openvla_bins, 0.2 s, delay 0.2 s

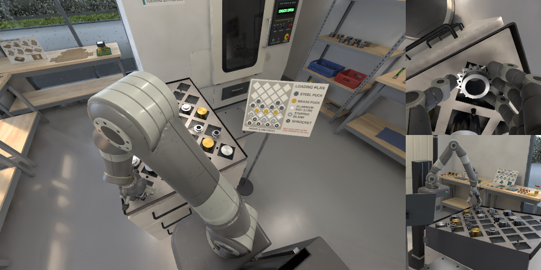R -312 293 756, -5 59 81, -100 -8 0, 61, tips 0 -40 175, 30 32 177, 0 44 178, -30 32 177. Base. Head -27 48. Camera 797, 0 -67 -74

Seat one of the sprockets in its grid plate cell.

128 131 129 128 128 128 77 128 128 128 128 128 128 128 128 128 128 128 128 128 128 128 128 128
